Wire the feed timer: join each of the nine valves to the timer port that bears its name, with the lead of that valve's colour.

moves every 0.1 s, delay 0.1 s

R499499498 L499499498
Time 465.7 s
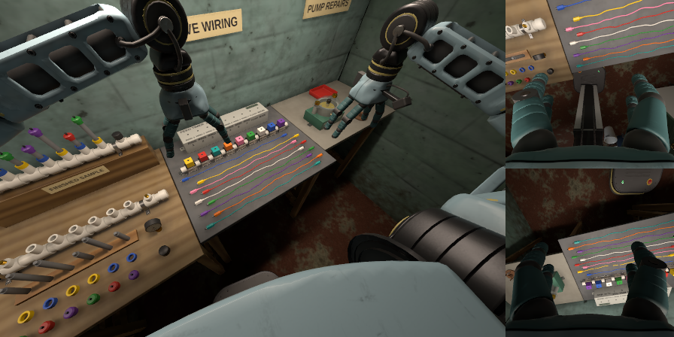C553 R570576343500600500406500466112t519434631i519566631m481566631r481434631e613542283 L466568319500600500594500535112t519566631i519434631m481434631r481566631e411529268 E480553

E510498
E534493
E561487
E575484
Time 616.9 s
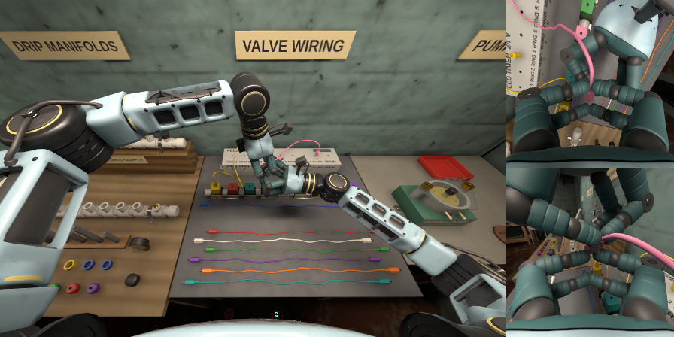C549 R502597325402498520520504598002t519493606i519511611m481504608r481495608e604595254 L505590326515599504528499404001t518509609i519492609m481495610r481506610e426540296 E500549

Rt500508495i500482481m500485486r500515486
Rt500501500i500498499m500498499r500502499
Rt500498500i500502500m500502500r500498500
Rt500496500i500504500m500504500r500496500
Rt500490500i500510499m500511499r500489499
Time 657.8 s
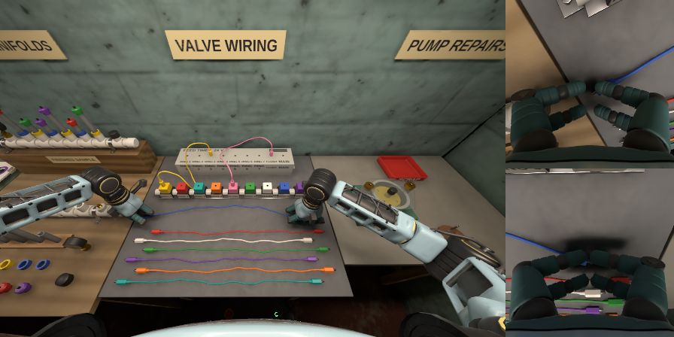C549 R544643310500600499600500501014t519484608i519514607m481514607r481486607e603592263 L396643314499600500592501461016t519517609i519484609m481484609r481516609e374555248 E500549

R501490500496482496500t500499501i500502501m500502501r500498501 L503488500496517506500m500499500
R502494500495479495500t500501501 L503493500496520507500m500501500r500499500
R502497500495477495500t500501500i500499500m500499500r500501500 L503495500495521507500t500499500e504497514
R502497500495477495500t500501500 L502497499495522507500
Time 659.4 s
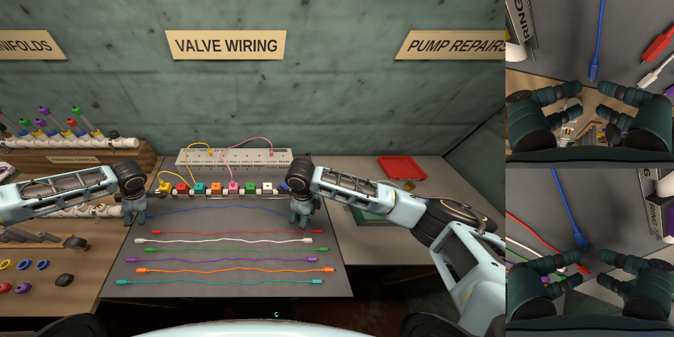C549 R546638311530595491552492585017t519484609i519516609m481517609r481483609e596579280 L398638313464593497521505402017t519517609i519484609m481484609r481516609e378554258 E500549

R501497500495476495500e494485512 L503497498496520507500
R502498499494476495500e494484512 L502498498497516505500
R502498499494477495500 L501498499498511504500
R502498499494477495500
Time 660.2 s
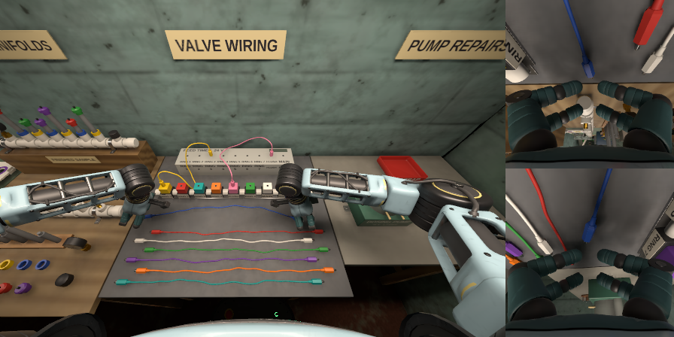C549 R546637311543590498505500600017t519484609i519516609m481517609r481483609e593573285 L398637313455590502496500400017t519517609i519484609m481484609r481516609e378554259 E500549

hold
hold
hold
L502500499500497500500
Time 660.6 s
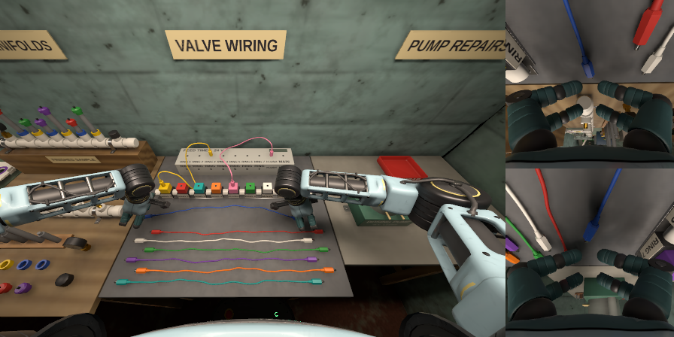C549 R546637311544590500501500600017t519484609i519516609m481517609r481483609e593573285 L398637313456590502496500400017t519517609i519484609m481484609r481516609e378554259 E500549

L503500499500493500500
L505501499500486500500
L507501499500482499500
L508503499499479499500
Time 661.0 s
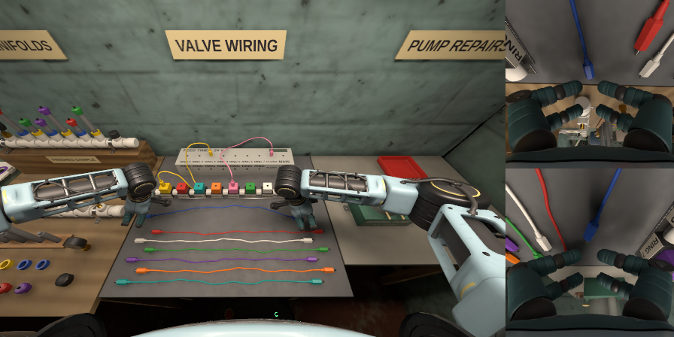C549 R546637311544590500501500600017t519484609i519516609m481517609r481483609e593573285 L400637313456590496508500400017t519517609i519484609m481484609r481516609e380555262 E500549

L507506499500480499500e510501517
Re500496502 L505512499500485500500e510503514
L504517499500490500500
L502520499
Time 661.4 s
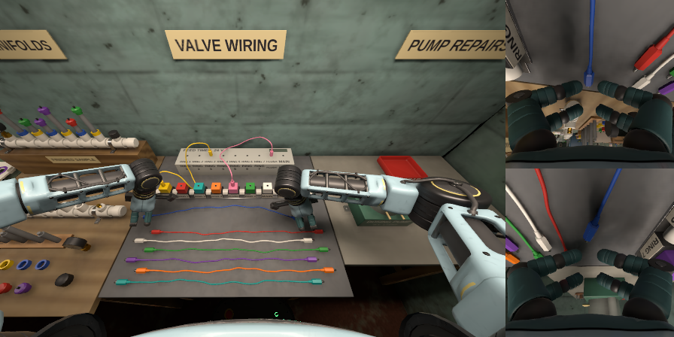C549 R546637311544590500501500600017t519484609i519516609m481517609r481483609e593572285 L401641313458590488527500404017t519517609i519484609m481484609r481516609e382556266 E500549

L501519499
L500515499
L501510499
L501506499
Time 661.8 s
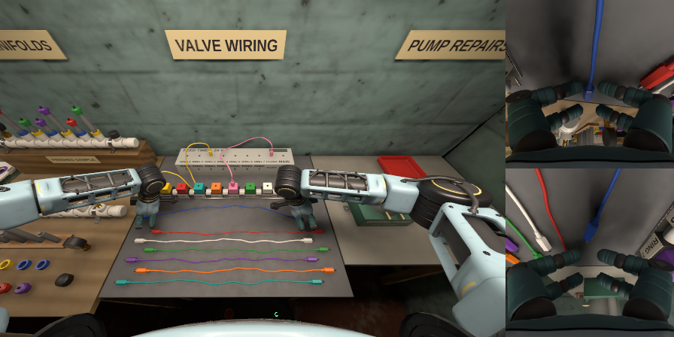C549 R546637311544590500501500600017t519484609i519516609m481517609r481483609e593572286 L401646313458590487529500404016t519516608i519484608m481484609r481516609e384558268 E500549

Lt500500501
Li500499502
hold
Lt500501502
Lt500501503i500499503
Lt500497502i500503502m500505500r500495500
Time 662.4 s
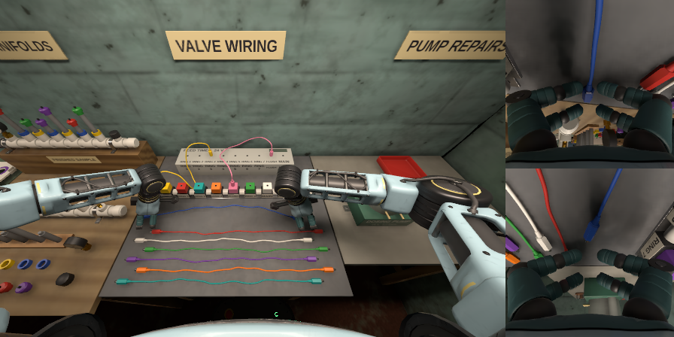C549 R546637311544590500501500600017t519484609i519516609m481517609r481483609e592572286 L401646313459590487529500404015t518516608i519485607m481484609r481516609e383558268 E500549

hold
Lt500496501i500504501m500505500r500495500
Lt500496501i500504501m500505500r500495500
Lt500496501m500505500r500495500
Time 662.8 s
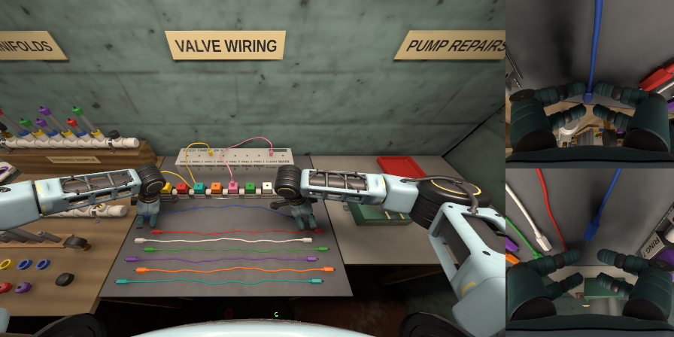C549 R546637311544590500501500600017t519484609i519516609m481517609r481483609e592572286 L402646313459590487529500404006t518511607i519489607m481489609r481511609e383558268 E500549

Lt500497502i500503502m500505500r500495500
Lt500501502i500498502m500505500r500495500
Lt500502502m500505500r500495500
Lm500505500r500495500
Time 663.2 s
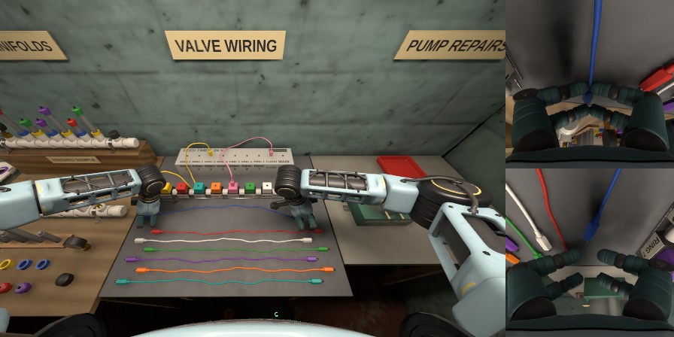C549 R546637311544590500501500600017t519484609i519516609m481517609r481483609e592572286 L402646313459590488529500404002t518509607i519490607m481493610r481506610e383558268 E500549

Lm500506499r500494499
Lm500506499
Lt501498499i500503499m500506495r500493494
Lt501491494i500513491m500516485r500483483
Lt501486487i500521480m500523473r500477471
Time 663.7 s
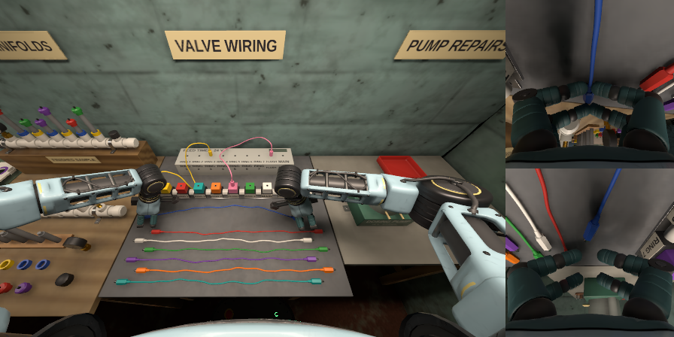C549 R546637311544590500501500600017t519484609i519516609m481517609r481483609e592572286 L402646313459590487529500404002t518509607i519491607m481494610r481505611e383558268 E500549

Lt500486487i500521479m500523471r500476469
Lt500488490i500520481m500522474r500477472
Lt500488489i500520480r500477471
Lt500487489m500522473
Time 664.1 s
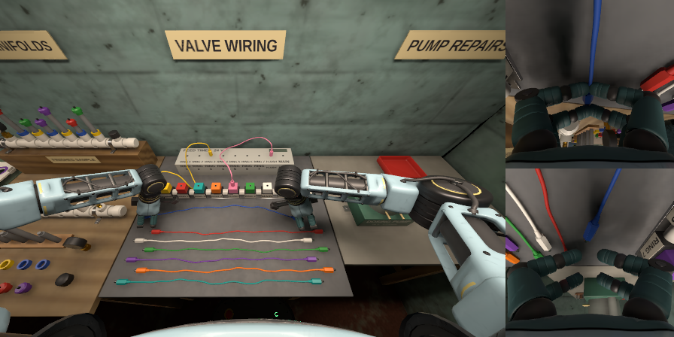C549 R546637311544590500501500600017t519484609i519516609m481517609r481483609e592572286 L402646313459590487529500404000t519506605i519492606m481496608r481505609e384558268 E500549

Li500520479m500523473r500476470
hold
Rt500494500i500506500m500506500r500494500 L499502499
R498498500500500503500t500489503i500511503m500511503r500489503 L499499499
R495496500500500506500 L499495499
R491493501501501512500t500494502 L500487499
R487490501502501516500 L501478499500500500500t500488489i500520479m500522474r500477471
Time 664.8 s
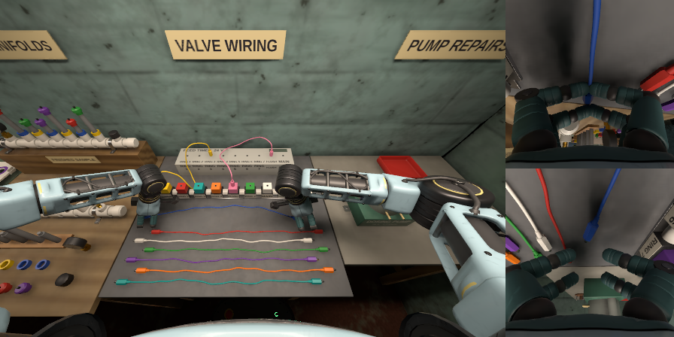C549 R545636311541591499501500600035t519474612i519525611m481526611r481474611e594571285 L402646313459590487529499404000t519506606i519492606m481496608r481505609e383558267 E500549

R484488501503501520500 L503467499500500499500t500490492i500518484m500520479r500479477
R483487502503501523500 L504461499500501498500t500491493i500516486m500518482r500480480
R481487502502502524500 L508460500501501495500t500490492i500517485m500519480r500479478
R481486503502502525500 L514464500501502491500t500488490i500519481m500521477r500477474
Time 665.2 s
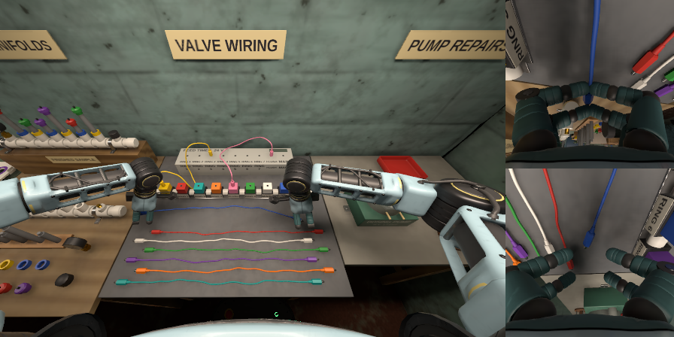C549 R540633312520598502503498600038t519473612i519527612m481527611r481473612e600571281 L402636313460591488528499404000t519506606i519492607m481496608r481505610e381554264 E500549

R480486502503502525500 L521471500501503486500t500487488i500520478m500523474r500476471
R481486503503502525500 L527479501501504482500t500486487i500521476m500523472r500475469
R481487502503501525500 L531485501500505479500e495494492
R481487503503501525500 L534487501501505477500e496495493
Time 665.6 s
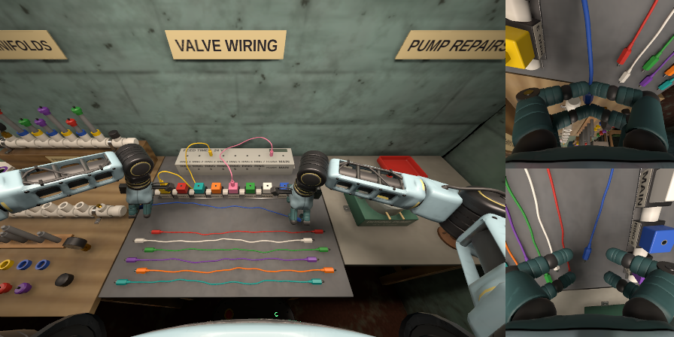C549 R533628313492600504506496600038t519473612i519527612m481527611r481473612e606570275 L409627314474596490524497403000t519506606i519492607m481496608r481505610e379552260 E500549

R481487503503502525500 L535489501501506476500
R480486503503502525500 L535489501501506476500
R480487502503502525500 L535489502501505476500
R480487502503501525500 L535490502501505475500
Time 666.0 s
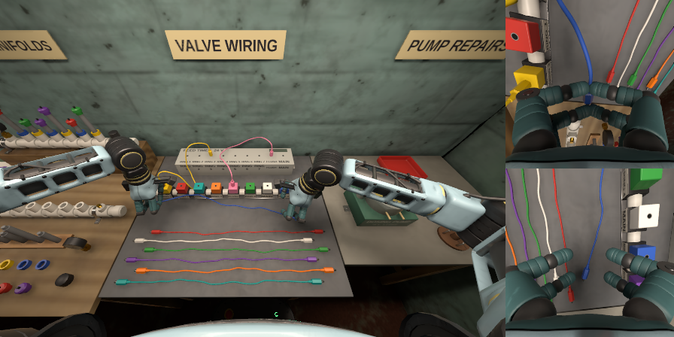C549 R525624314466594507509495600038t519473612i519527612m481527611r481473612e610571270 L421623314499600492517492402000t519506606i519492607m481496608r481505610e378551258 E500549

R481487502503501525500 L535490502502505475500
R480487502503502525500 L535490501502505475500
R480487502503502525500 L535490501502505475500
R480487503503502525500e506504488 L534490501501506476500
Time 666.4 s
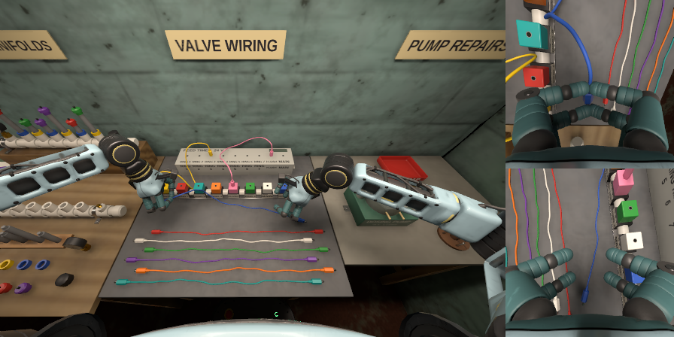C549 R518620315442581511511495599038t519473612i519527612m481527611r481473612e613573265 L433620315525597493508490401000t519506606i519492607m481496608r481505610e377552257 E500549

R480488503503502525500 L534491502501506476500
R480488503503502525500 L535491502501505476500
R480488503503502525500 L535491502501505475500
R480488503503502525500 L535491502502505475500
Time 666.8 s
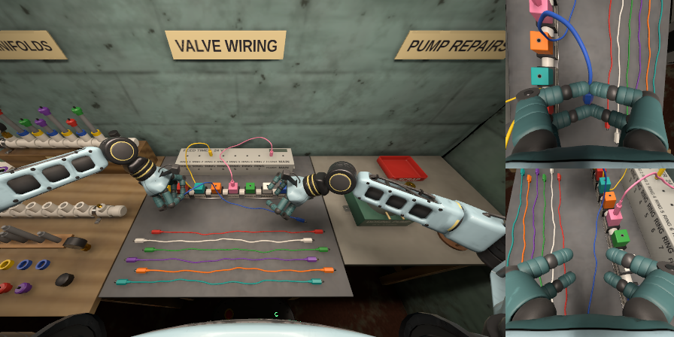C549 R511616316422562514514496599038t519473612i519527612m481527611r481473612e614575262 L444617316549587491499490400000t519506606i519492607m481496608r481505610e377554257 E500549

R480488502503502525500 L535491502502505475500
R479489503503502525500 L535491502502505476500e505509509
R479489502503502525500 L535491502502505476500e507509512
R479489503503502525500 L534491502501505476500
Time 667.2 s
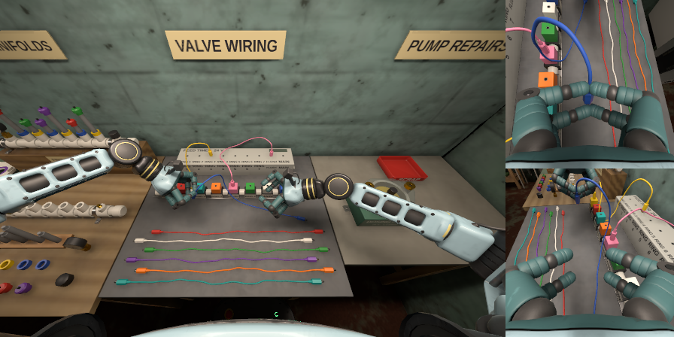C549 R504611318409538517517497599038t519473612i519527612m481527611r481473612e612583259 L456614317570571489491493401000t519506606i519492607m481496608r481505610e379557260 E500549

R479488503503502525500 L533491502501505477500
R478489503503502524500 L531492501501504478500
R477491502503502520500 L526494501501503482500
R475493501502502516500 L519496500501502487500
